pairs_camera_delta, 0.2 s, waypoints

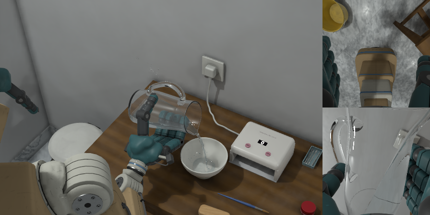R 7 16 1684, 41 -85 33, 50 51 70, 104, tips 0 -69 180, 43 61 183, 14 61 183, -14 61 183, -43 61 183. L -496 17 1669, 4 72 69, 98 -18 13, 156, tips 0 97 180, 43 -93 183, 14 -93 183, -14 -93 183, -43 -93 183. Camera 1388, -4 -71 -70

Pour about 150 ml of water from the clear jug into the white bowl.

R: position x=+0 y=-2 z=-1 rotation rx=+0.2 ry=-0.3 rz=+0.3 grip=-15 thumb thumb_x=+0 thumb_y=+25 thumb_z=+1 index index_x=+0 index_y=-13 index_z=+0 middle middle_x=+0 middle_y=-13 middle_z=+0 ring ring_x=+0 ring_y=-13 ring_z=+0 little little_x=+0 little_y=-13 little_z=+0 | L: position x=+0 y=+0 z=+0
